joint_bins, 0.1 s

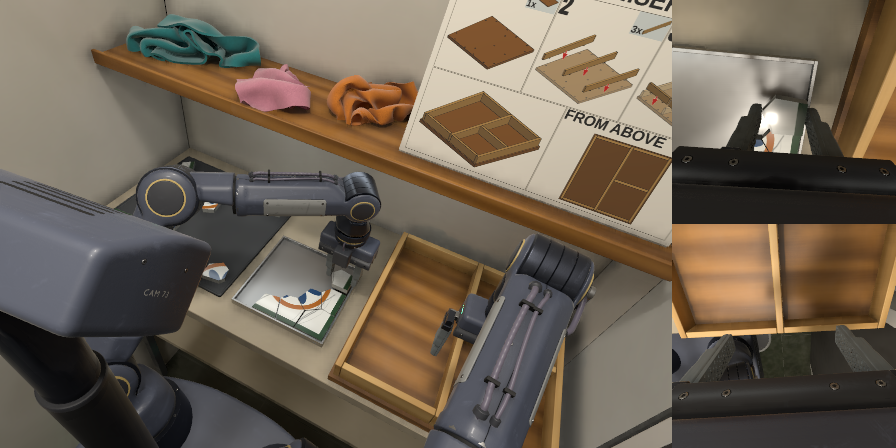R joints 1 -14 -2 86 -21 105 -9, 279 -362 173, 0 0 -100, 0 -100 0, 110. L joints -27 46 32 67 -34 90 58, 437 -93 41, 0 0 -100, -2 -100 0, 47. Torso joints 305. Base. Camera -87 -225 717, 68 21 -70, 41 -91 12

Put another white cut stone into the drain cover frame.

128 128 128 128 128 128 128 255 128 128 128 129 128 127 128 101 128 128 128 128
